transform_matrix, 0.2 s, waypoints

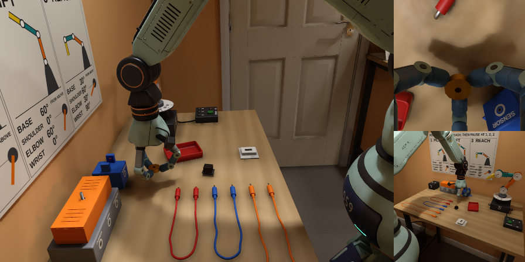R 500 -109 31, 0 0 -100, 99 15 0, 23, tips 0 -20 132, 17 9 132, -16 10 132. Base. Camera 371 509 433, 3 -90 -43, -100 0 -6
matrix: -0.149 0.989 -0.002 0.500 0.989 0.149 -0.001 -0.109 -0.001 -0.002 -1.000 0.031; gripper: 0.023; thumb: 0.000 -0.020 0.132; index: 0.017 0.009 0.132; middle: -0.016 0.010 0.132
base: 0.000 0.000 0.000

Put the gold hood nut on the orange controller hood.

matrix: -0.149 0.989 0.005 0.520 0.989 0.149 0.001 -0.079 0.000 0.005 -1.000 0.091; gripper: 0.008; thumb: 0.000 -0.018 0.131; index: 0.013 0.007 0.130; middle: -0.014 0.007 0.131
base: 0.000 0.001 0.000
